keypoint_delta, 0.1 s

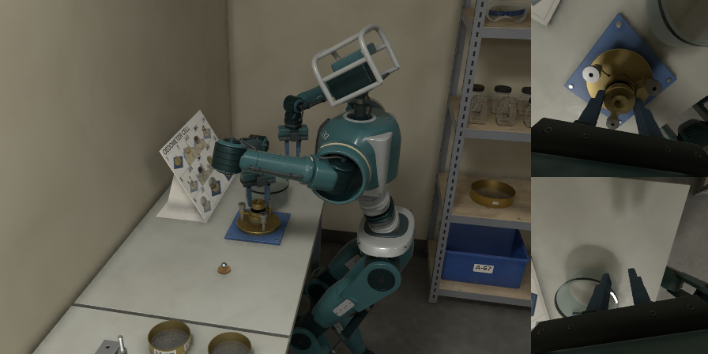R 99 858 1905, 0 100 -1, 100 0 9, 30. L -31 888 1595, 0 100 -1, 96 0 30, 49. Base. Camera 989, 0 45 89, 100 1 0

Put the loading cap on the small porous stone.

R500500500 L500507500490500497510500503 B500500500
